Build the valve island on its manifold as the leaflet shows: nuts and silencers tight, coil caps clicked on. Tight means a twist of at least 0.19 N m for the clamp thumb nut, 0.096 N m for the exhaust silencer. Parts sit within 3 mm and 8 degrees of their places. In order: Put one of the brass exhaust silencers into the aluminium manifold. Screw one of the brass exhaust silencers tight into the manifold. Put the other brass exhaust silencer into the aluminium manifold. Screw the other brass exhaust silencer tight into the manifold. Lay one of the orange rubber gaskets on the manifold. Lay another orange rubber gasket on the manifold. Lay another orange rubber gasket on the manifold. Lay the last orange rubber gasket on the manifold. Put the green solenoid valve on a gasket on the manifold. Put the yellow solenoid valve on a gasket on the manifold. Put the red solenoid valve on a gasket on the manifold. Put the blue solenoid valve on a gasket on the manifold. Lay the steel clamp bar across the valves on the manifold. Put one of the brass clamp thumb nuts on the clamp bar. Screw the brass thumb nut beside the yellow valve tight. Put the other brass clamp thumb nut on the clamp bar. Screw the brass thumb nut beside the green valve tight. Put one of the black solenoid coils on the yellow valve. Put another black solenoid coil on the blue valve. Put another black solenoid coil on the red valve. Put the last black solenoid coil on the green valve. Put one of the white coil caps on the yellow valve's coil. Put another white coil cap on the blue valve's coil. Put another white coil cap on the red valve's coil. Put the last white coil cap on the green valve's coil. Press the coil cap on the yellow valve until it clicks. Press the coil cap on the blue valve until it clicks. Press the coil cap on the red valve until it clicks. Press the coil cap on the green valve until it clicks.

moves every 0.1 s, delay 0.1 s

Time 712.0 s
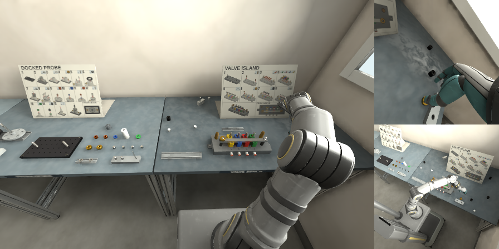C544 R626617353502600496600498500025t513513605i513565605m505537563e558556286

R501510504477500500500
R501511503477500500500
R501511503478500500500
R501511503478500499500
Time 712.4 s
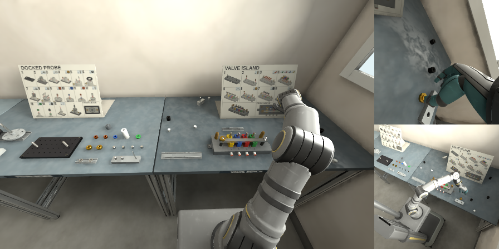C544 R627620353502596471600498500026t513513605i513565605m505537563e562563296

R501511504478500499500
R501511504477500499500
R500511503477500500500
R500512503477500500500
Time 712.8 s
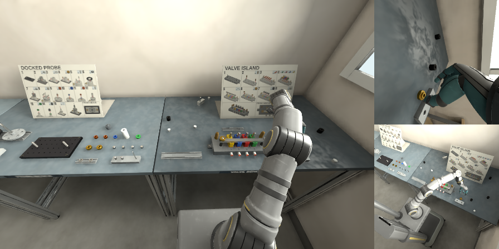C544 R627624353502585447600498501026t513513605i513565605m505537563e564574306

R500510502481500500500
hold
R499502500
hold
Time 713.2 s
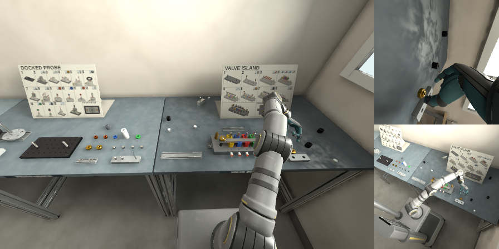C544 R627627353502571430600499501026t513513605i513565605m505537563e565587314

hold
hold
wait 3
R501505493
R501511486
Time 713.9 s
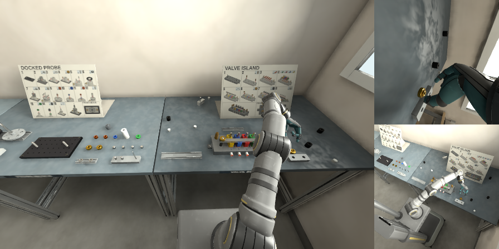C544 R627627353502570429600499501026t513513605i513565605m505537563e565587314

R500515482
R499515483
R499514486
R500512488
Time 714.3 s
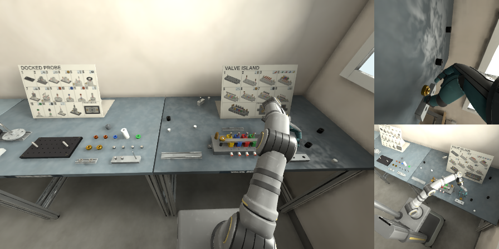C544 R627631349502570429600499501026t513513605i513565605m505537563e565581311

R500510491
R500507494
hold
hold
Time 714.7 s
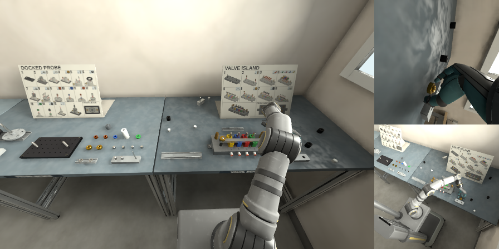C544 R627635345502570429600499501026t513513605i513565605m505537563e565578309

hold
Rt500503500i500498500
Rt500505500i500495500
Rt500505500
Rt500505500i500496500
R500500500t500505500i500496500
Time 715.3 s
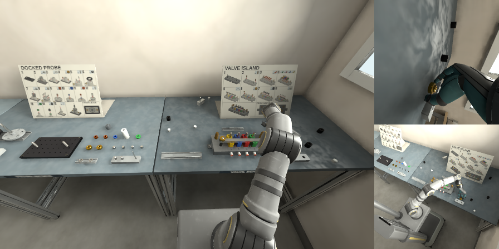C544 R627635345502570429600499501020t513517605i513562605m505537563e565578309

Rt500505500i500496500
Rt500505500i500496500
Rt500505500i500496500
Rt500505500i499496500
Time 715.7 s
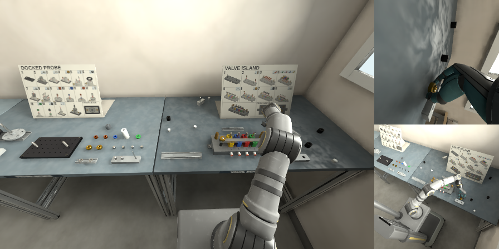C544 R627635345502570429600499501013t512522605i513558605m505537563e565578309

Rt501502499i500498499
Rt501506498i501495498m500500498
Rt502510497i502491497m500500497
Rt501511497i501490498
